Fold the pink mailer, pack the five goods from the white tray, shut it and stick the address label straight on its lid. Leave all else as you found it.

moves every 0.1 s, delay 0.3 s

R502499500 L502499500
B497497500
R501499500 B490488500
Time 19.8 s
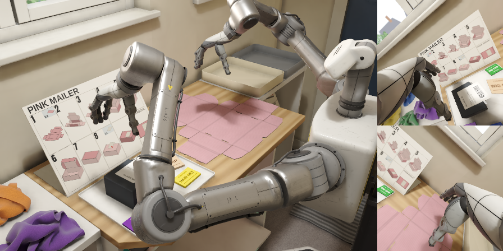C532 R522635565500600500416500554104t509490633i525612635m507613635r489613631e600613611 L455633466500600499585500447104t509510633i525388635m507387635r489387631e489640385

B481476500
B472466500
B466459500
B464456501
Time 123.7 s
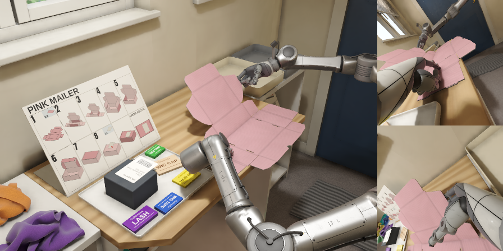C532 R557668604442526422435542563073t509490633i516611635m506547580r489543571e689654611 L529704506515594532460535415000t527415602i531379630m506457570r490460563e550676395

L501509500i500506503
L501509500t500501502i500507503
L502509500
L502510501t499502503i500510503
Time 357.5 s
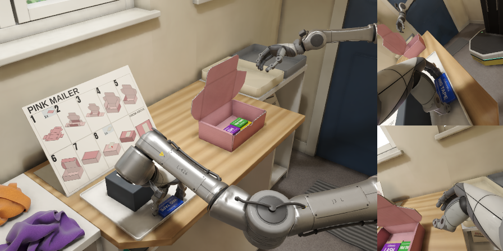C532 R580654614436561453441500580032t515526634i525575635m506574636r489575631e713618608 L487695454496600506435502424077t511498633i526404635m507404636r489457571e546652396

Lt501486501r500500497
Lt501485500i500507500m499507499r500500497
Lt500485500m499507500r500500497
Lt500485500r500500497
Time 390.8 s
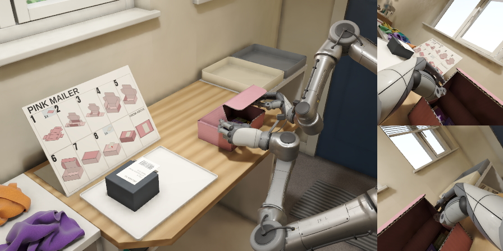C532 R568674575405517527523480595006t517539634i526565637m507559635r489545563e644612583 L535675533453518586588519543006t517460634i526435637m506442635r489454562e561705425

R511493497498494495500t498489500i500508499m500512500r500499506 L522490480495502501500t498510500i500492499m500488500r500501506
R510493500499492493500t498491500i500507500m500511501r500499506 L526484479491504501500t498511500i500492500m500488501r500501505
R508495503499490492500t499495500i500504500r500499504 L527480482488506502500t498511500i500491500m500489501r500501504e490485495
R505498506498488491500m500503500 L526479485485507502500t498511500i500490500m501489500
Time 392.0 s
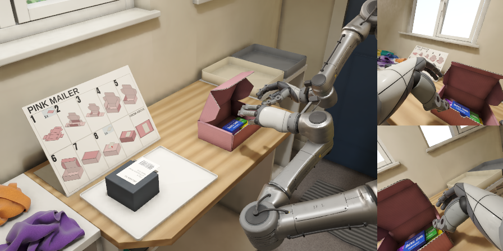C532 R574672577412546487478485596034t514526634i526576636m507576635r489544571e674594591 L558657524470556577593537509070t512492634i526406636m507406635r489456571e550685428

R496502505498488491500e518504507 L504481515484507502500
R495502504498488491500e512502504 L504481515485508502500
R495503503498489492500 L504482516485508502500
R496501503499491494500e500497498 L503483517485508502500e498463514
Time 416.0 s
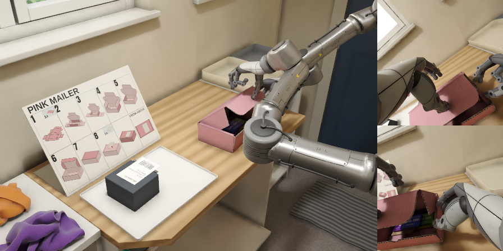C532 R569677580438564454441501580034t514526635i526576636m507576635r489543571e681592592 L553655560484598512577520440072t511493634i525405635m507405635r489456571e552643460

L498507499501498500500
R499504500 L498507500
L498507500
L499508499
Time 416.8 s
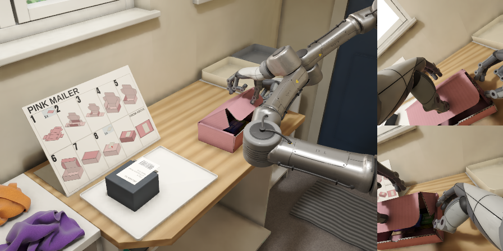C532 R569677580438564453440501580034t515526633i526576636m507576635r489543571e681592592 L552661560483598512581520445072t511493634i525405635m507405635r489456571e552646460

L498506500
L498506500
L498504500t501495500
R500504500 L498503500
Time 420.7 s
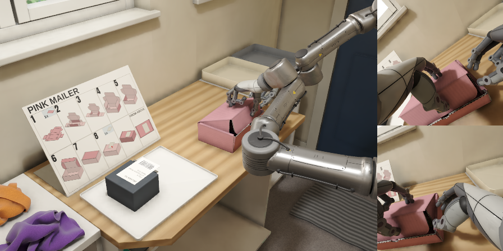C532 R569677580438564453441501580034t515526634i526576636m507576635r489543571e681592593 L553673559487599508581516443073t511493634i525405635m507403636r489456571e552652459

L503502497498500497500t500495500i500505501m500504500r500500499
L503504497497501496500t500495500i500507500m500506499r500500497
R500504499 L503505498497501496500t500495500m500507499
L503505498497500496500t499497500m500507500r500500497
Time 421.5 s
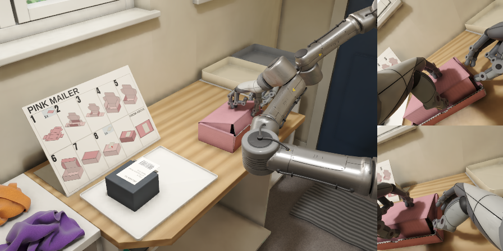C532 R569677580438564453441501580034t514526634i526576636m507576635r489543571e681592592 L555675558495600503582506443063t513485634i526408635m507403635r489456567e552653460

L501505499497500495500t499506500i500497500m499503500r500501506
L500504499497500496500r500501506
L500503499498500497500
L500502499499500498500m500503500
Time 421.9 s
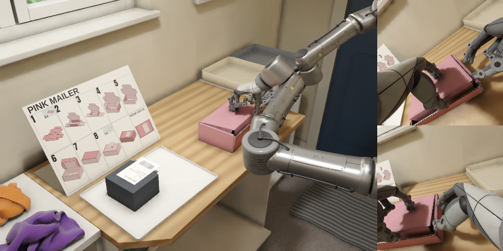C532 R569677580438564454441501580034t514526634i526576636m507576635r489543571e681592592 L555676557500600499582500443067t512489634i526407635m507403635r489455565e553653461

L501503499499500498500m500504500r500500501
hold
hold
Rt499495501
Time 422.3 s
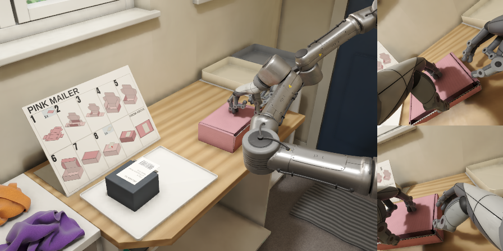C532 R569677580438564454441501580034t514526634i526576636m507576635r489543571e681592592 L556677557503600497582496443072t511493634i526405635m507404635r489456571e553653461

Lm500503501
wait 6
Rt499495500
L500502499
hold
L500503499
Rt499496501
R500505499 L501503499
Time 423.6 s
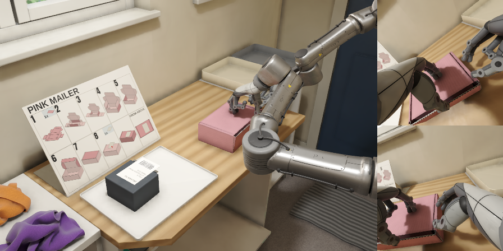C532 R569677580438564454441501580034t514525634i526576636m507576635r489543571e681592592 L556677557503600497582496443071t511493634i526405635m507406635r489457571e553653461

Lm500501500
L501503499
L500503499
L500503499
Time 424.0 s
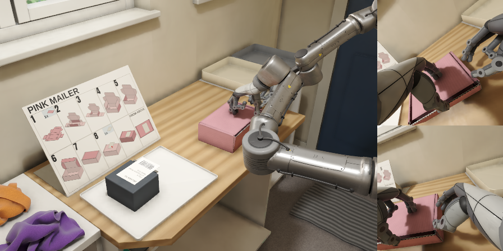C532 R569677580438564454441501580034t514526634i526576636m507576635r489543571e681592593 L556677557503600497582496443071t511493634i526405635m507406635r489457571e553653461

L500504499
Lm501501501
L500500499500500500500
L500500499499500499500
hold
Lm500500501
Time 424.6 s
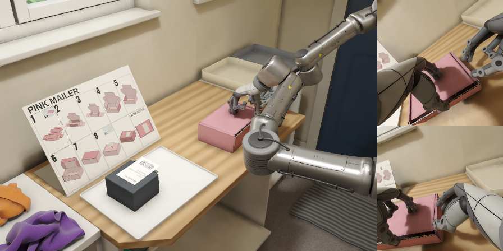C532 R569677580438564453440501580034t514526634i526576636m507576635r489543571e681592593 L556678557502600497582497443071t511493634i526405635m507406635r489457571e553653461

Lm499500500
Lm499499500
hold
hold
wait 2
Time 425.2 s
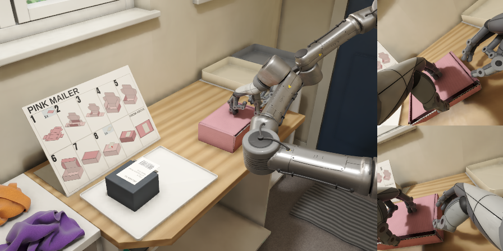C532 R569677580438564453441501580034t514526634i526576636m507576635r489543571e681592593 L556677557503600497582495443071t511493634i526405635m507406635r489457571e553653461

hold
L500500499
L500499499m500499500
L500497499
R500504499t499496500 L500496499
L500495500
L500494500
Rt499497501 L501494499
L500494499
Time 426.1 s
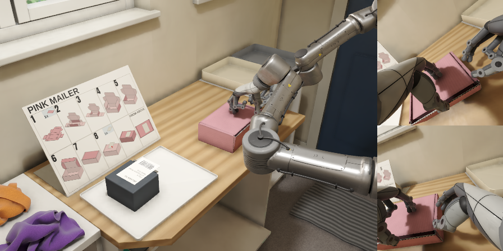C532 R569677580438564453441501580035t514525634i526576636m507576635r489543571e681592592 L556676557504600496582495443071t511493634i526405635m507405635r489457571e553652462

L500494499
R500505499 L500495499
Rt500497501 L500496499
L499497499
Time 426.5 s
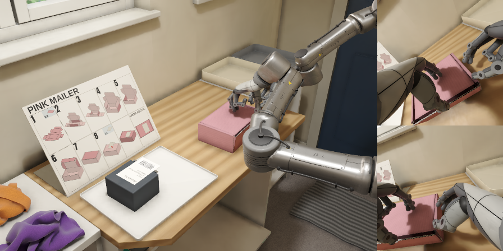C532 R569677580438564454441501580034t514526634i526576636m507576635r489543571e681592592 L556674557504600496582495443072t511493634i526405635m507405635r489457572e553651462

hold
hold
hold
R500504499
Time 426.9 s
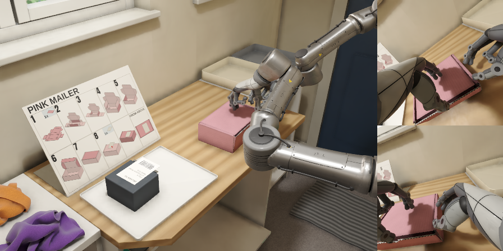C532 R569677580438564453440501580034t514526634i526576636m507576635r489543571e681592593 L556673557504600496582495443072t511493634i526405635m507405635r489457572e553650462

hold
L500500499
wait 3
Rt500497500
hold
Lt500501499i500501500
L498497497500499501500t500498499i500505500m500504500
L496493494500496502500t501494500i500508500m500507500
R500505499 L493489490499493504500t501491500i500510500m500510500e498487498
L489486485499491506500t502490500i500505500m500510500e496477492
L483487479499489508500t501496500i500505500m500505500e494471486
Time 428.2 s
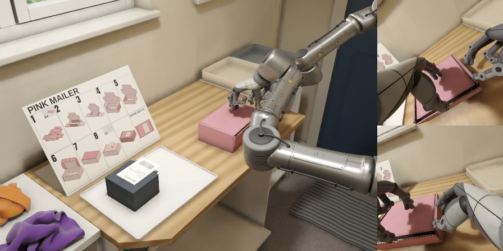C532 R569677580438564454441501580034t514526634i526576636m507576635r489543571e681592593 L555672557503600496583496444068t512492634i526409635m507407635r489457572e553650462

R500504500 L478490476499487509500t500497500i500504500m500504500e494467483
L476492474498486509500t500497500e496466483
L475491473498485510500t500501500i500500501m500501500e498465484
Rt500498501 L476492473498485510500t500496500i500502500m500503500r500500499e501466485
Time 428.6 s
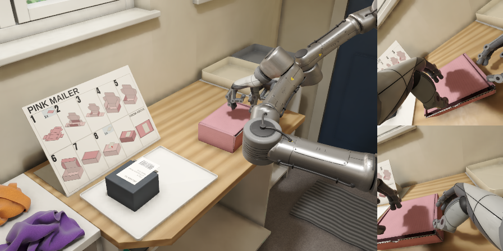C532 R569677580438564453440501580034t515526634i526576636m507576635r489543571e681592593 L549667549494600495590503457049t513483634i526417635m507417635r489457572e551638456

L476492473499485510500t500499500i500501500m500501500r499500500e503466487
R500505499 L476492473499486509500t500498500i500502500r499500500e504469489
L475492473498486509500i500499500m500498500r500500501e506469491
R500504499t500498501 L475494474498486509500m500499500r501500500e508471494
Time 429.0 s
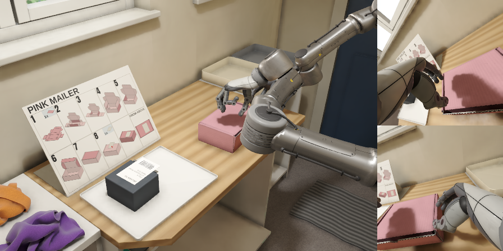C532 R569677580438564453440501580034t514526634i526576636m507576635r489543571e681592592 L538664538481598490596517477044t514480634i526420636m507421635r489456571e551623449

L475494474498485510500i500499500e509473497
L474494474498485510500e510475499
R500505500 L474495475498486510500e511477502
L474498476499486510500e511480505
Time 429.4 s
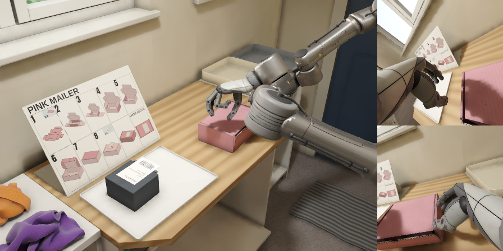C532 R569677580439564453440501580034t515526634i526576636m507576635r489543571e681592592 L527661526470594483595530497044t514480634i526419635m507419635r489457572e554610445

Rt500498500 L473502477499485509500e511484509
L471505478498485509500e510490513
R500504499 L471507478498486510500
L470508478498486510500e498512512
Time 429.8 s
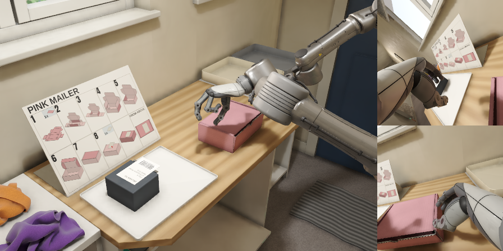C532 R569677580439564453440501580034t515526634i526576636m507576635r489543571e681592593 L515659515462589474588543517044t514480634i526419636m507419635r490457571e558601446

Rt500497500 L470510479498485510500
R500505500 L471509480498485510500
R500504500 L471510479499486510500
L471509479499486510500e496523513
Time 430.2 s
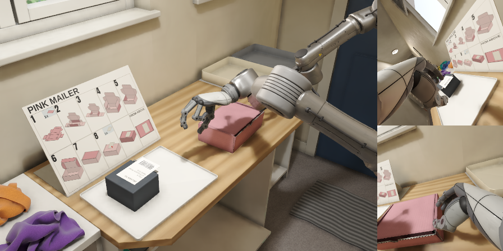C532 R569677580439564453440501580034t515526634i526576636m507576635r489543571e681592593 L502662505457582462576555534044t514480634i526419636m507419635r490457571e558603450

L471509479498486510500
Rt500498501 L474508482498487509500
L477507485499489508500
R500505499t500499501 L483505489499492507500
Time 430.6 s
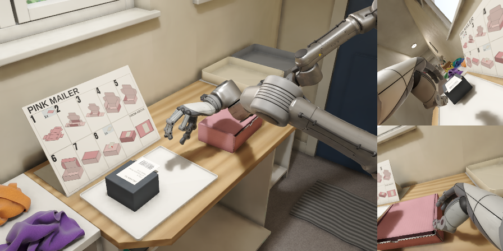C532 R569677580438564454440501580034t515525634i526576636m507576635r489543571e681592592 L489666495456575451558566548044t514480634i526419636m507419635r490457571e556613455

L488503491499495505500
R500504500 L493502494499497503500
R500504500
hold
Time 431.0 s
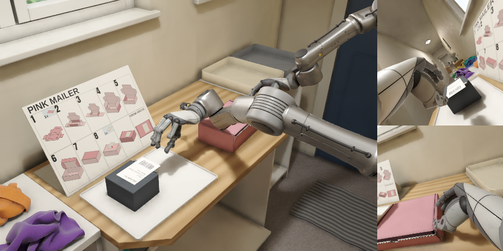C532 R569677580438564453440501580034t515526634i526576636m507576635r489543571e681592592 L479668488456569442542572555044t514480634i526419636m507419635r490457571e555621459

hold
hold
hold
hold
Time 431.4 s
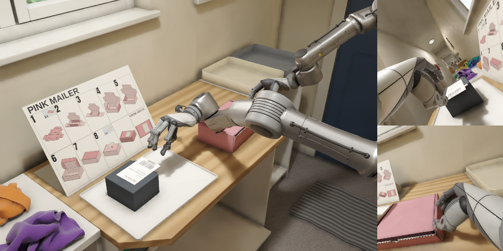C532 R569677580439564453440501580034t515526634i526576636m507576635r489543571e681592592 L479669488456568441541573555044t514480634i526419636m507419635r490457571e555622459

hold
L500500499
L499501499
L498502498
L497504498
L497505498
L497505498
L498504498
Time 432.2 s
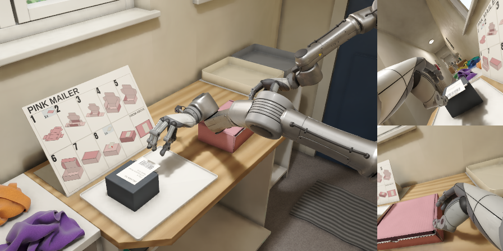C532 R569677580439564453440501580034t515526634i526576636m507576635r489543571e681592592 L477670487456568441541573555044t514480634i526419636m507419635r490457571e555623459

L498504498
L498505498
L498505498e501504504
L498505498
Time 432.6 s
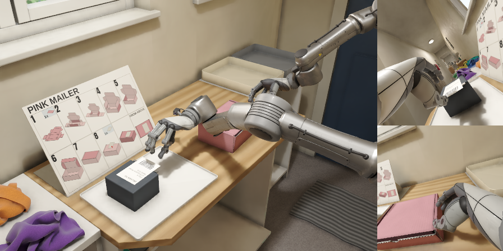C532 R569677580439564453440501580034t515526634i526576636m507576635r489543571e681592592 L476672487456568441541573555044t514480634i526419636m507419635r490457571e554625459

L498504498
L497504498
L497504498
L497505498
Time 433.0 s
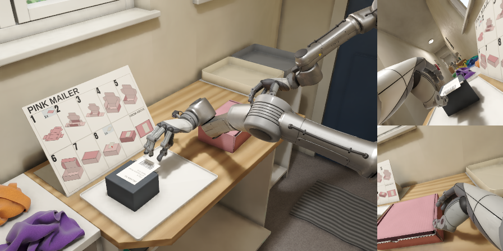C532 R569677580439564453440501580034t515526634i526576636m507576635r489543571e681592593 L475674486456568441541573555044t514480634i526419636m507419635r490457571e554626460

Rt500498501 L497504498
L497504498
L498504498
L498504498
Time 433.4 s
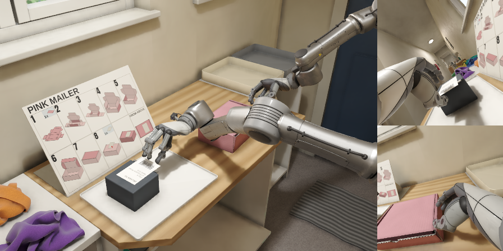C532 R569677580439564453440501580034t515526634i526576636m507576635r489543571e681592593 L474676486456568441541573555044t514480634i526419636m507419635r490457571e554628460

L497503497
L497503496
L497503496
L497502496
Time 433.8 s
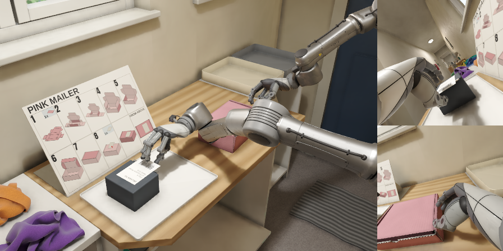C532 R569677580439564453440501580034t514526635i526576636m507576635r489543571e681592593 L473678485456568441541573555044t514480634i526419636m507419635r490457571e553630460

Rt500497500 L497502496
L497501496
L498500496
hold
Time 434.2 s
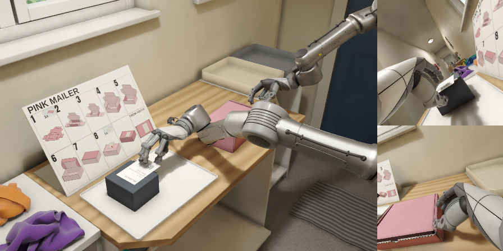C532 R569677580439564453440501580034t514526634i526576636m507576635r489543571e681592593 L471679484456568441541573555044t514480634i526419636m507419635r490457571e553631459

hold
hold
hold
L500500499
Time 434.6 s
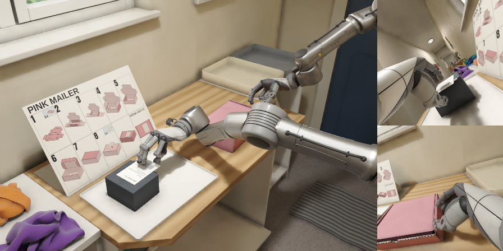C532 R569677580439564453440501580034t514526634i526576636m507576635r489543571e681592593 L470679483456568441541573555044t514480634i526419636m507419635r490457571e553631458

L501500499
L501500500
L501499500
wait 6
Rt500498500
hold
hold
Rt500498501 Lt500499500i500502500m500502500
Lt501496500i500506500m500505500
R500505499t500499501 Lm500505500
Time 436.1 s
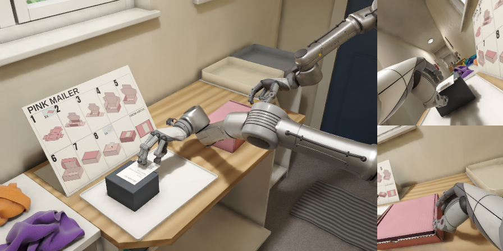C532 R569677580439564454440501580034t515526634i526576636m507576635r489543571e681592593 L471679483456568441541573555044t514480634i526419636m507420635r490457571e553631458

Lt501496500i500506500m500505500
R500505500 Lt501497500i500506500m500505500
Lt500497500i500506500m500505500
Lt500497500i500506500m500505500
R500504500 Lt501497501i500506500m500505500
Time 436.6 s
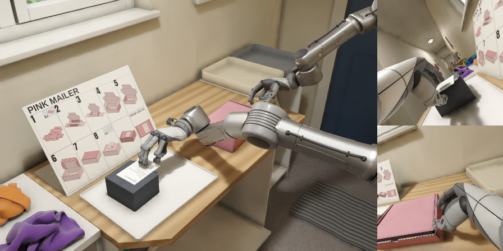C532 R569677580439564453440501580033t515526634i526576636m507576635r489543571e681592593 L471679483456568441541573555033t514475634i526426636m507426635r490457571e553631459

Rt500498501 Lt501496500i500506500m500505500
Lt501495500i500506500m500505500
Lt501495500i500506500m500505500
Lt501496500i500506500m500505500
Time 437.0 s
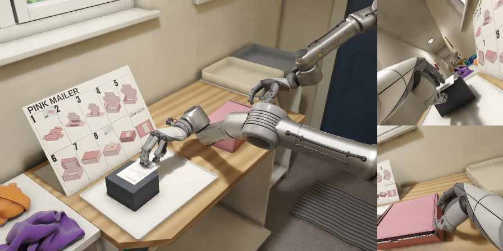C532 R569677580439564453440501580034t515526634i526576636m507576635r489543571e681592593 L471679483456568441541573555022t515471634i526434636m507433635r490457571e553631459

Lt501496500i500506499m500505500
Lt501495500i499501499m500505500
Lt500499500i499502499m500501500
Rt500497500 Lt500496499i499505499m500503498r500500499
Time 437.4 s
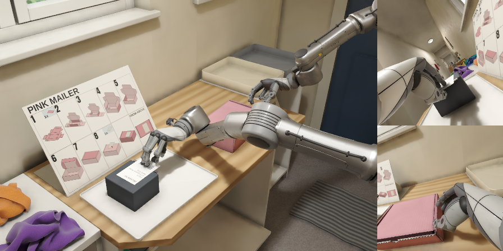C532 R569677580439564453440501580034t515526635i526576636m507576635r489543571e681592593 L471679483456568441540573555011t516467634i526441636m507439636r490457571e553631459

Lt501493498i499506499r500500497
Lt501493498m500504498
Lt500494498i499505498r500500497
Lt500496499r500500497
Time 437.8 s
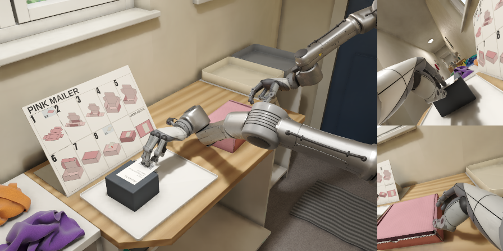C532 R569677580439564453440501580034t515526634i526576636m507576635r489543571e681592593 L471679483456568441540573555007t516465634i526442636m507440636r490456571e553631459

R500505499 Lt500497499r500500497
Lt500497499i498506498r500500497
Lt500497499r500499497
hold
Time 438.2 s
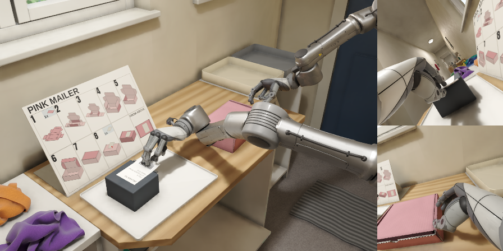C532 R569677580438564454440501580034t515526634i526576636m507576635r489543571e681592593 L471679483456568441540574555004t517462634i526442636m507441635r490456566e553631459

L501501500
L501499500t500496499m499502499r499499499
L501497500
L501496501
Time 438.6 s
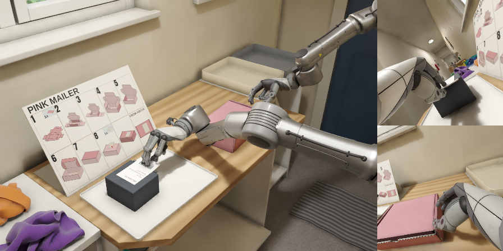C532 R569677580438564453440501580033t515526634i526576636m507576635r489543571e681592593 L471678483456568441540574555004t516462633i526443636m507441635r490456563e553631459

L501496501t499497500i499506498m500502500
R500504500 L501495502t499497500i499506498
L502495502t499497499
L502495502t499495498i499505498m500502499
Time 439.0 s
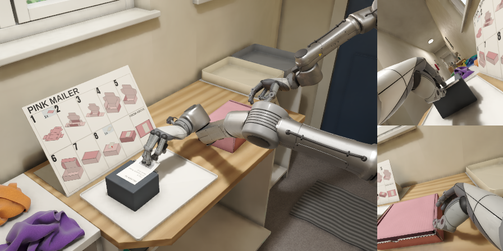C532 R569677580439564453440501580034t515526634i526576636m507576635r489543571e681592593 L471677483456568441540573555001t517461633i525444635m506443634r489455562e553630458

L502494501t499495499i499504499
L501494500t499496499
L501494500t499496499
L502494501t499496499m500502499
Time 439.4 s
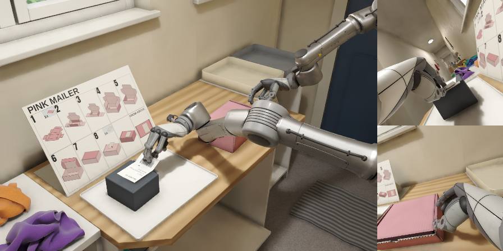C532 R569677580439564453440501580034t515526634i526576636m507576635r489543571e681592593 L471675484456568441541573555000t517460633i525447635m506444634r489455562e553628459

L502494501t499496499
L501494501t499496498
L500495500t498496498e503499505
Lt498496499
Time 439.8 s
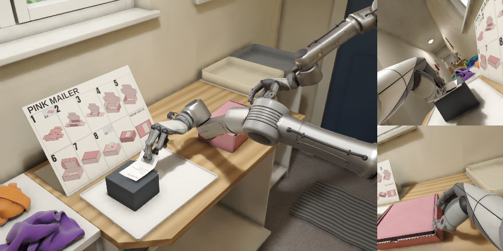C532 R569677580439564453440501580034t515526634i526576636m507576635r489543571e681592593 L472673485456568441541573555000t517460634i525448635m506445634r489455562e553627459

Lt498495499m500502500
Lt498495499
L501500499t498495499
Lt498495499m500502499
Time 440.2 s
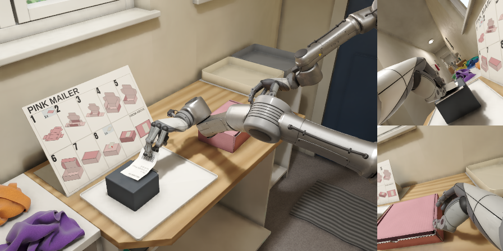C532 R569677580438564453440501580034t515526634i526576636m507576635r489543571e681592593 L472672485456568441541573555000t517460634i525448635m507445634r489455562e554626459

L502490501500501500500t498495499
L503478503500502500500t498495498i500503499
L505470504500503501500t498495498m500503499
L506469505500504501500t498495498
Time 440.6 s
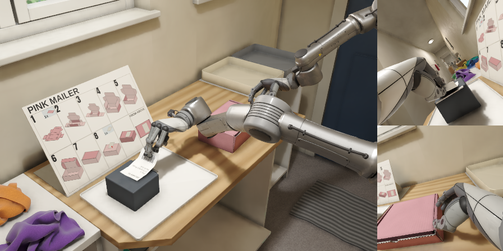C532 R569677580439564453440501580034t514526634i526576636m507576635r489543571e681592593 L472670485456568442541573554000t517460634i525448635m507445635r489455562e554625459

L509471507500506501500t498494498e505478496
L514475510500507501500t498494498i499502499
L518480512500509501500t498494498
L520485514500511501500t498494498
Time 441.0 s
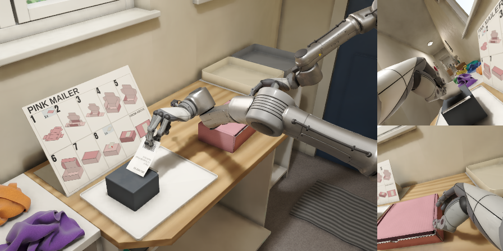C532 R569677580439564453440501580034t515526634i526576636m507576635r489543571e681592593 L474659487452568444543574552000t517460634i526448635m507446635r489455562e556615456

L515491509500509501500t498495498
L506496503t498495498
R500505499 Lt498495498
L500500500t498494499
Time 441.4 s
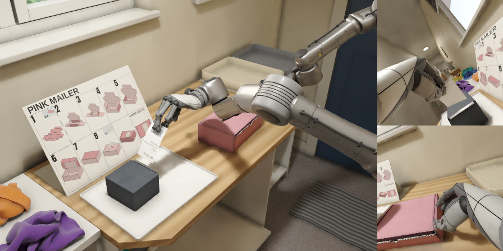C532 R569677580439564453440501580034t515526634i526576636m507576635r489543571e681592593 L481651493443566452548575545000t517460634i526448635m507446635r489455562e557606452

Rt500498501 Lt498494499
Lt498494499
Lt498495498m499503498
L500500499t498495498
